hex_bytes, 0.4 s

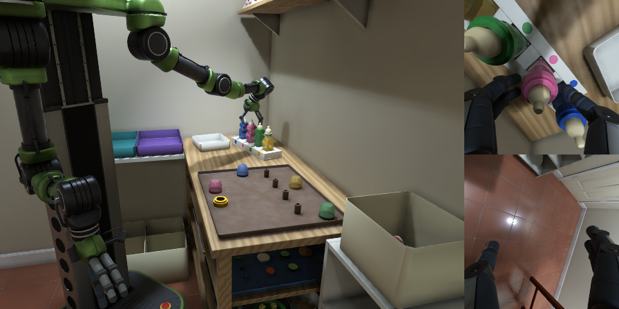R -268 520 554, 46 73 -50, 50 -68 -54, 126, tips 0 -75 146, 12 74 147, -12 74 147. L 108 420 1725, 0 100 0, -94 0 33, 61, tips 0 40 145, 12 -39 147, -12 -38 147. Base. Camera 1350, 0 32 95, 100 0 0

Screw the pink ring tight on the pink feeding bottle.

8008008008008008000008008008008008008008008008007F67FC80280080080095D8007B980080084C800800845800800800800
